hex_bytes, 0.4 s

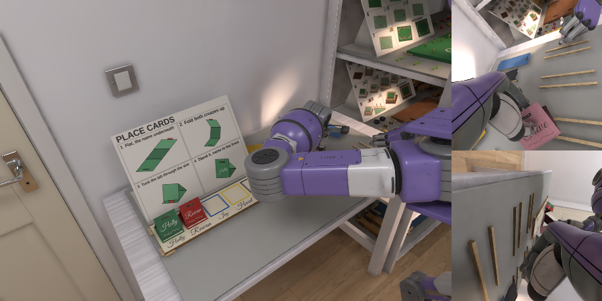R 479 660 902, -53 49 69, -78 4 -62, 0, tips 22 44 81, 18 47 124, 6 44 74, -10 40 66. L 259 624 808, -2 100 -5, -38 -5 -93, 14, tips 15 -32 124, 21 -61 125, 4 -61 125, -13 -58 121. Base. Camera 1531, -5 58 81, 100 9 0

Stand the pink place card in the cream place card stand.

800800800800800800FFF8008008008008008008008008008008008006E080E7E2800834511FF3800800800800800800800800800800800800800800800
